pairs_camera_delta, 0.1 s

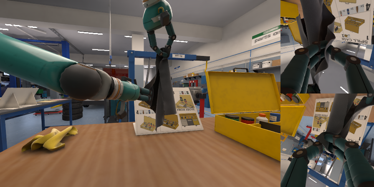R 93 -162 364, 37 63 68, -91 41 12, 0, tips 0 -7 145, 12 2 146, -12 3 147. L 23 9 377, 61 13 78, -78 -10 62, 0, tips 0 6 146, 12 -5 148, -12 -5 148. Base. Head 12 3. Camera 1108, 0 -100 -5

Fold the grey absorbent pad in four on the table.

R: position x=+12 y=+5 z=-9 rotation rx=-2.1 ry=-5.5 rz=-1.9 thumb thumb_x=+0 thumb_y=+16 thumb_z=-8 index index_x=+0 index_y=-13 index_z=-6 middle middle_x=+0 middle_y=-13 middle_z=-6 | L: position x=-6 y=-10 z=-8 rotation rx=-3.0 ry=+0.6 rz=+7.1 thumb thumb_x=+0 thumb_y=-19 thumb_z=-10 index index_x=+0 index_y=+15 index_z=-7 middle middle_x=+0 middle_y=+15 middle_z=-7 | base forward=+0 left=+0 turn_left=+0.0 | head pan=-0.1 tilt=+0.1
